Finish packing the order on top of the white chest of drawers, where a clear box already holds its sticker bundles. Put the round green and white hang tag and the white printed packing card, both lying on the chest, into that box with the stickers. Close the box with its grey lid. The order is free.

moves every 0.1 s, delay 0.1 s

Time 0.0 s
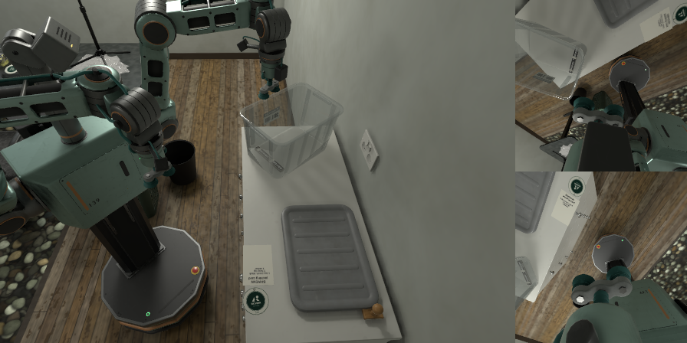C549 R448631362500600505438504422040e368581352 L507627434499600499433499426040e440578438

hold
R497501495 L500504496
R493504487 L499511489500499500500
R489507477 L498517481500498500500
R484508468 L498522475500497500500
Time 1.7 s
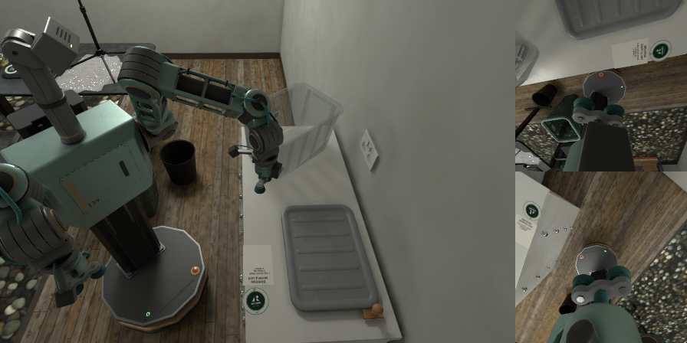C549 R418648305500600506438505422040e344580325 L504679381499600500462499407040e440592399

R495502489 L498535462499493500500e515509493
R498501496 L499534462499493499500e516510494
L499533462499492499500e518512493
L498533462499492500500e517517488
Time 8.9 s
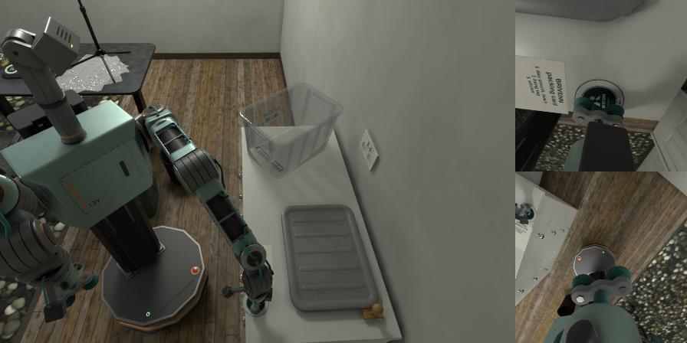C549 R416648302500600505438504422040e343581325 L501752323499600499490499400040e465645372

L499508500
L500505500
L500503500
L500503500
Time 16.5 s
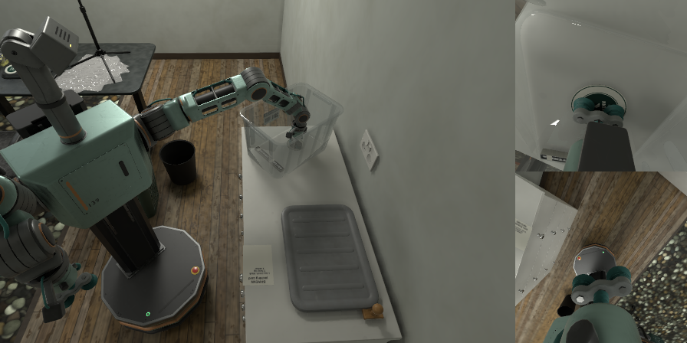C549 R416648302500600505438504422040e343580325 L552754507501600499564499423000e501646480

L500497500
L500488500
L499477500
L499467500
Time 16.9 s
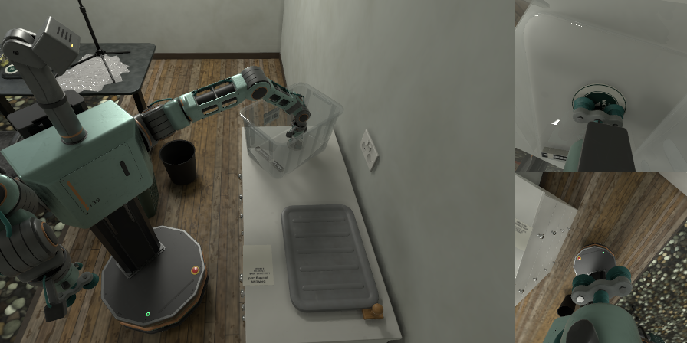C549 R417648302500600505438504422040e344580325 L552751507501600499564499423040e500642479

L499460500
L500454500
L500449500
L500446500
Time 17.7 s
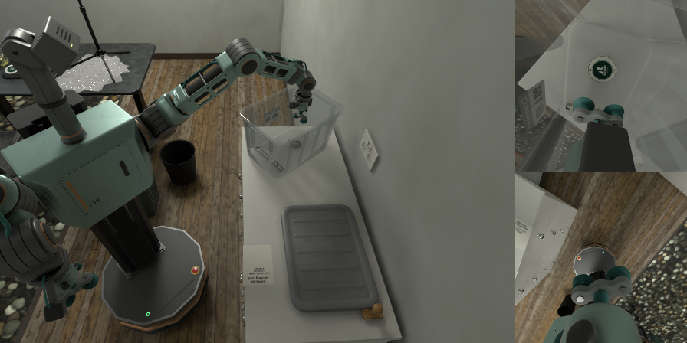C549 R416648302500600505438504422040e344580325 L551711507501600499564498423040e490618475

L493453476500503501500
L490462465500505500500
L488472456500506500500
L487483452500506501500e486478464
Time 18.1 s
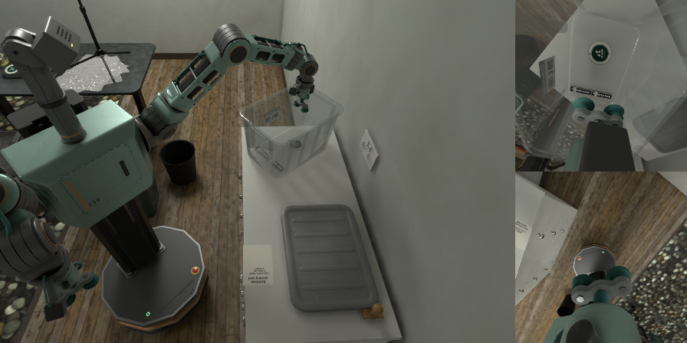C549 R417648302500600505438504422040e344580325 L548691497501600499560498420040e482604467

L486491449500506501500e488482463
L485498448499507501500
L485501448499507501500
L485500448500507500500
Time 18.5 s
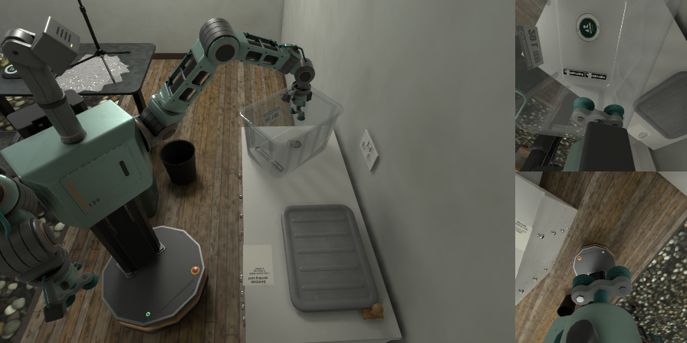C549 R417648302500600505438504422040e344580325 L540686473501600499551499414040e474594447

L485499447500507500500
L486500447499506501500
L486500448499506501500
L486501448500507500500
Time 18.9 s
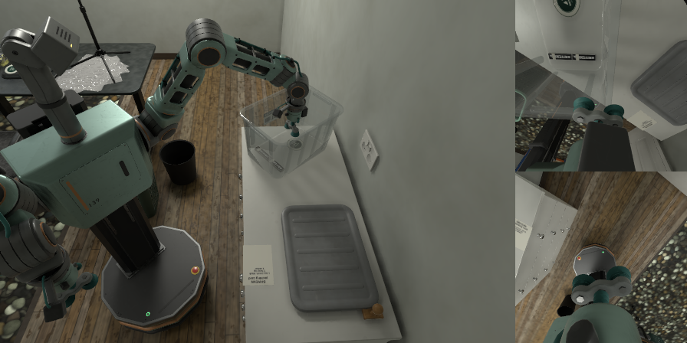C549 R416648302500600505438504422040e344580325 L534686452501600499543499410040e469590437

L485503449500507500500
L485505448499506500500e487499473
L485507448499506500500e488501474
L486511448500507500500
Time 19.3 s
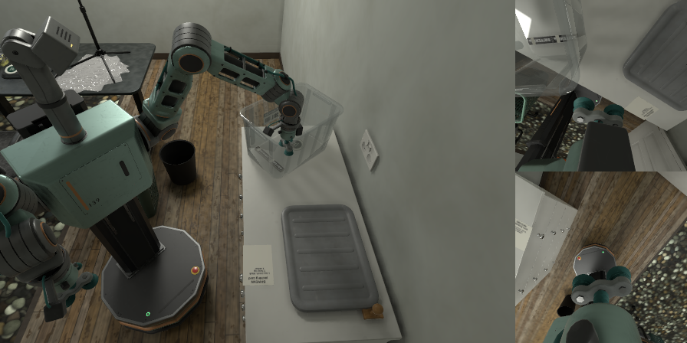C549 R416648302500600505438504422040e344580325 L526688427501600499533499406040e460589422

L486515449500507501500
L486518451499507501500
L487521453499506500500
L488524454499506500500
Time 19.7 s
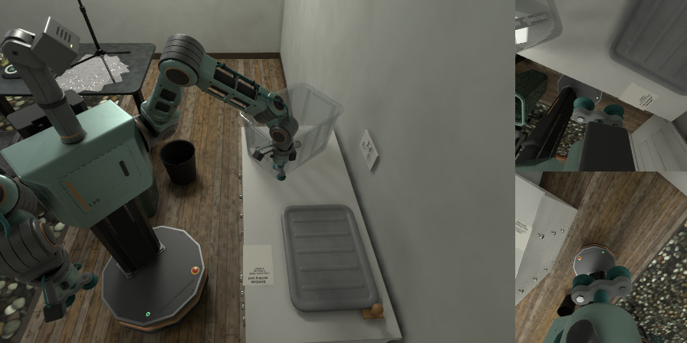C549 R416648302500600505438504422040e344581325 L519695405500600499523499403040e458592411

L488527455499507500500
L488528456499507500500
L488529456500506500500
L487530457500506500500
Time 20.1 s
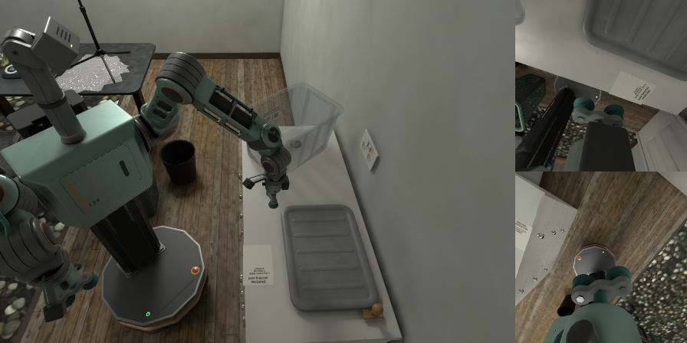C549 R416648302500600505438504422040e343581325 L513707385500600499513499401040e459599400

L487530458499506499500
L487532460499505499500e501523473
L488534463499504500500e503526474
L490538467e510526482
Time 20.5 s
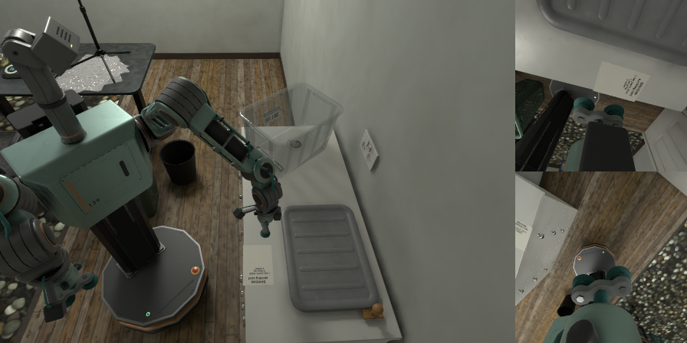C549 R416648302500600505438504422040e343580325 L506721367500600499505499400040e459609389

L492539473499501500500e514525488
L495537481e512525489
L497533489e510524490
L498526495
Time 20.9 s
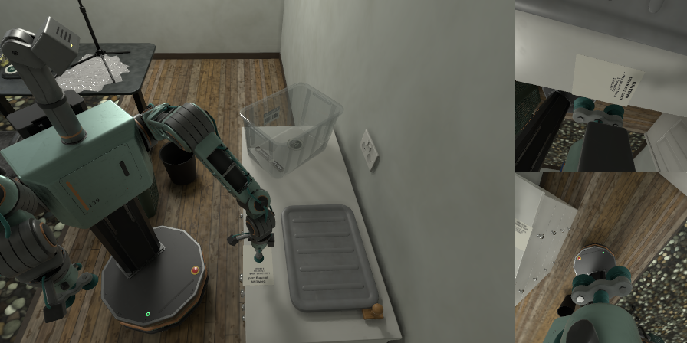C549 R417648302500600505438504422040e343581325 L503738356499600499503499400040e465620383

L500517498
L500509500
hold
hold
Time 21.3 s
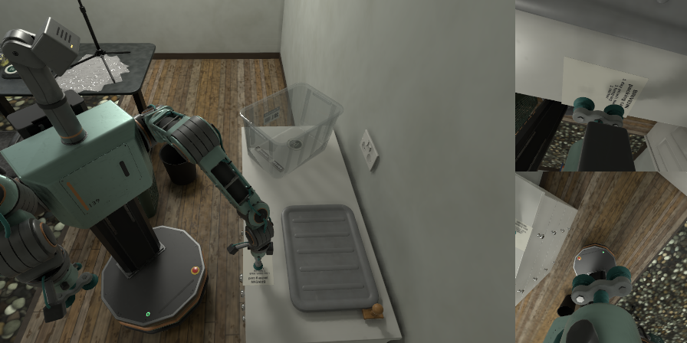C549 R417648302500600505438504422040e343581325 L503744355500600498503498400040e466624382

hold
L500507500
L501514500
L501517500
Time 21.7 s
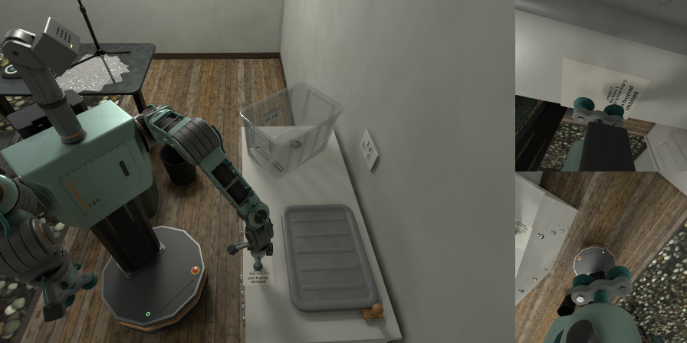C549 R416648302500600505438504422040e343581325 L503747355500600498503498400040e467626381

L501517500
L500514500
L500510501500500500460
L500507500
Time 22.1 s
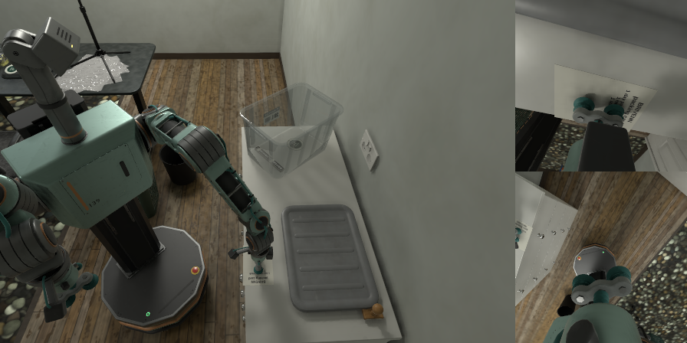C549 R417648302500600505438504422040e343581325 L503753355499600498503498400040e469631380

L500505500
L500504500
L500503500
hold
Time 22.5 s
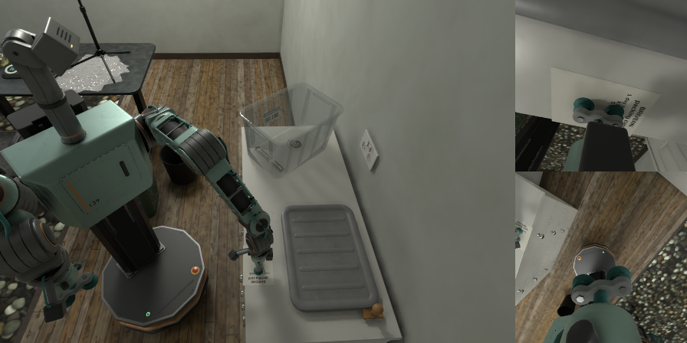C549 R416648302500600505438504422040e343581325 L503755355500600498503498400000e470632380

hold
hold
L500492500
L499481500
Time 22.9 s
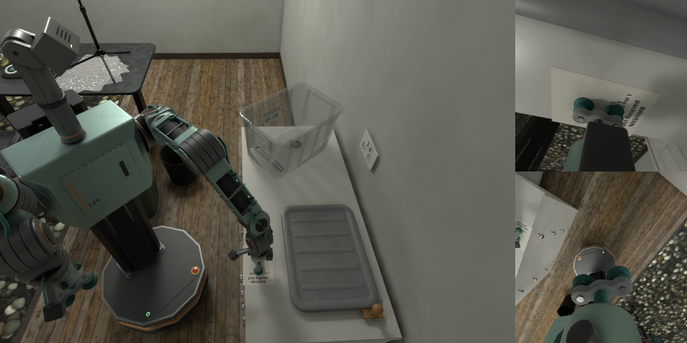C549 R416648302500600505438504422040e343581325 L503754355500600498503498400000e469631380

L499469501
L500461502
L501454505
L502450509501499500500
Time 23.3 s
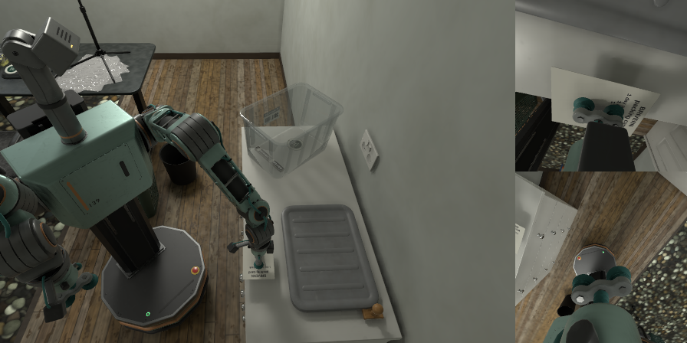C549 R416648302500600505438504422040e344581325 L503737356500600498503498400000e464619385

L503449516501497500500e484465518
L504451523500495501500e486466521
L505455529500493501500
L507459534501492500500
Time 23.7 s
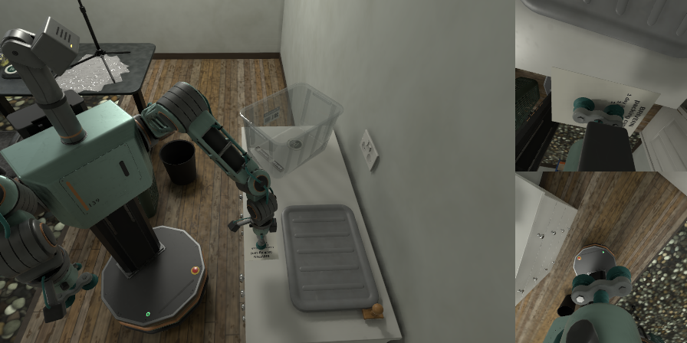C549 R416648302500600505438504422040e344581325 L505718364500600498509498400000e459607391

L507462537501492500500
L507464539500492501500
L508465542500492501500
L509468544501492500500
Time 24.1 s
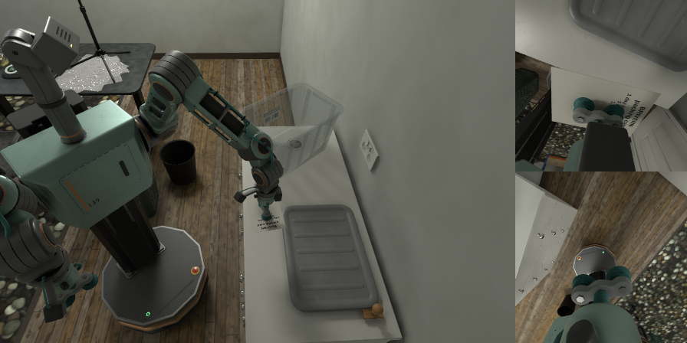C549 R416648302500600505438504422040e344580325 L509699382500600498523498403000e454592407

L509473546501492500500
L509476548501492500500
L510481549501492500500
L511486551501491500500
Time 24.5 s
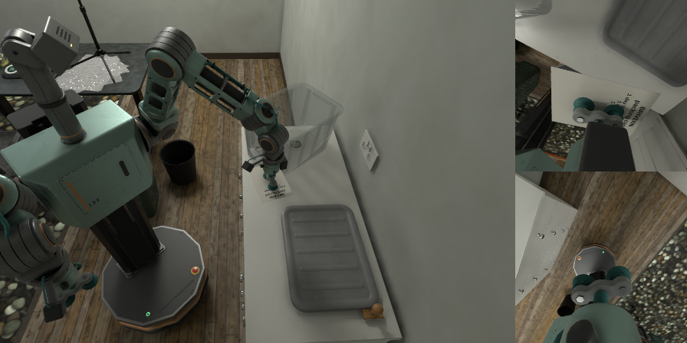C549 R416648302500600505438504422040e344580325 L514688403501600498534498406000e452586419

L511490553500491500500
R500500500 L511494554500492500500
L510497554501492500500e509500517
L510499553501492500500e511502516
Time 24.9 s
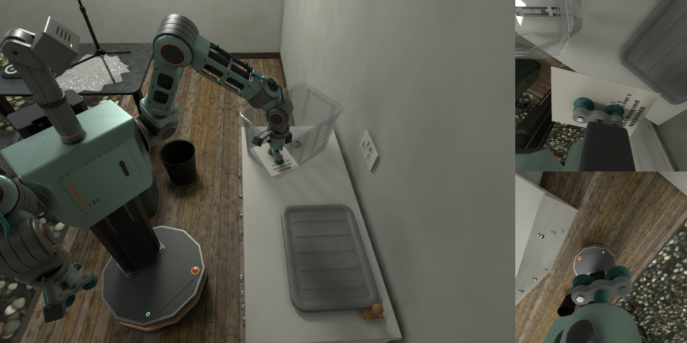C549 R416648302500600505438504422040e343580325 L519685426501600498546498411000e455584429

L510500552501492500500
L511500553501492500500
L511500554501492500500
L511500554500492500500
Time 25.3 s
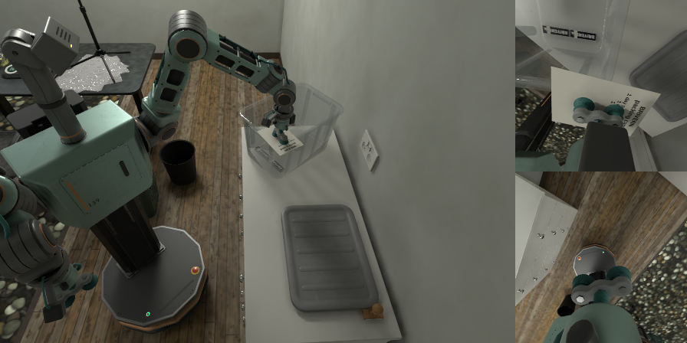C549 R416648302500600505438504422040e343580325 L525685449500600499557499418000e460586439

L511500554500493500500
L510500553501495500500
L509500552501497500500
L510501551
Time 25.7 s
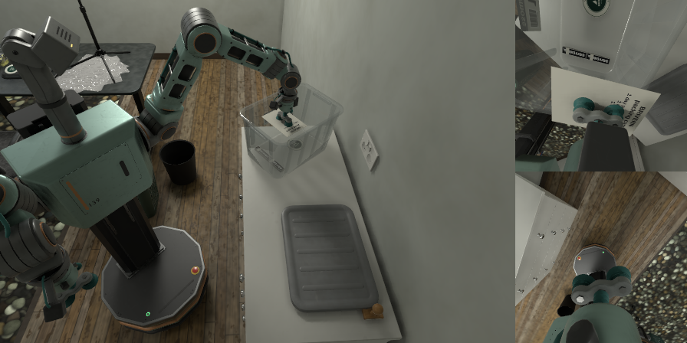C549 R416648302500600505438504422040e343580325 L530685470500600498563499422000e465588448

L509503546
L508504539
L506507529
L504509519
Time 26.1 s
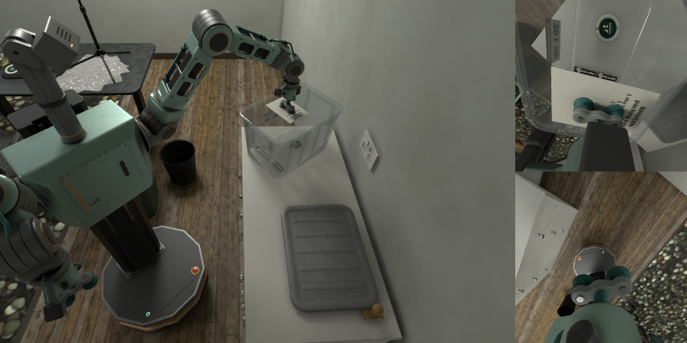C549 R416648302500600505438504422040e343580325 L534687491500600498564499423000e472594461

L501506509
L500501502
hold
hold
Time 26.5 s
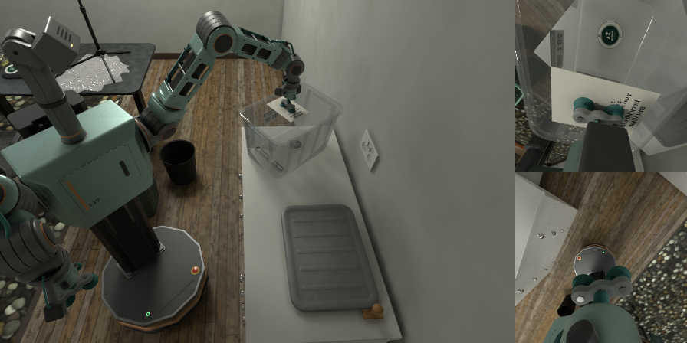C549 R416648302500600505438504422040e343580325 L534689493500600499564499423000e473595462

L500511500
L500524500
L501533499
L500539499
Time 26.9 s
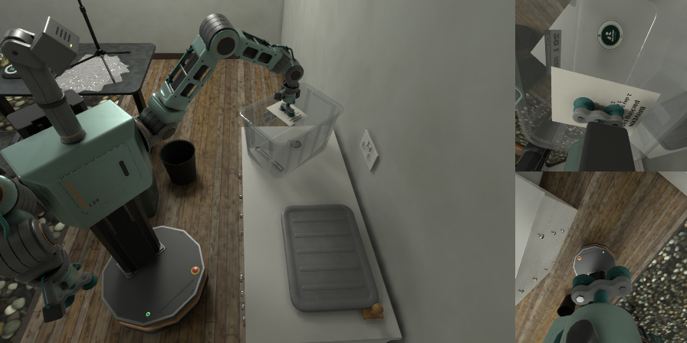C549 R416648302500600505438504422040e343580325 L534698493500600499563499423000e477598463

L499545500
L500549500
L500551500
L500552500e523529505
